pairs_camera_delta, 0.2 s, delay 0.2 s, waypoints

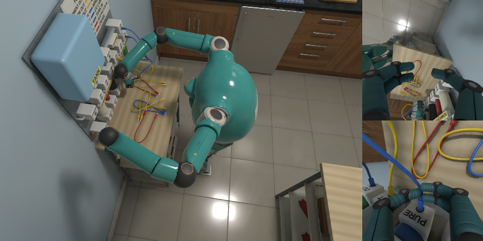R -316 -254 1448, 1 3 100, -1 100 -3, 0, tips 0 -10 130, 12 4 131, -12 5 131. L -264 135 1043, -2 33 95, -99 9 -5, 30, tips 0 25 129, 12 -23 130, -12 -23 131. Base. Camera 2109, 0 -48 -88

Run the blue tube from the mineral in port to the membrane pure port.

R: position x=+4 y=+1 z=+2 rotation rx=+0.0 ry=+0.1 rz=-0.1 grip=+2 thumb thumb_x=+0 thumb_y=-3 thumb_z=-2 index index_x=+0 index_y=+8 index_z=-1 middle middle_x=+0 middle_y=+7 middle_z=-1 | L: position x=+0 y=+0 z=+0 rotation rx=+0.1 ry=-0.2 rz=+0.0 grip=+1 thumb thumb_x=+0 thumb_y=+0 thumb_z=+1 index index_x=+0 index_y=+0 index_z=+0 middle middle_x=+0 middle_y=+0 middle_z=+0 | base forward=+0 left=+0 turn_left=+0.0
